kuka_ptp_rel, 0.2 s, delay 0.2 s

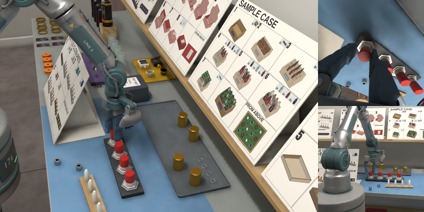R joints -9 37 110 -1 34 148, 539 75 55, -1 -1 -100, 65 -76 0, 38. Torso joints 167. Base. Camera 713 -993 881, -2 84 -54, 100 4 2

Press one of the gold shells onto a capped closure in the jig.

PTP_REL {A1 -0.36, A2 -1.26, A3 -1.55, A4 -0.71, A5 3.52, A6 -2.35}
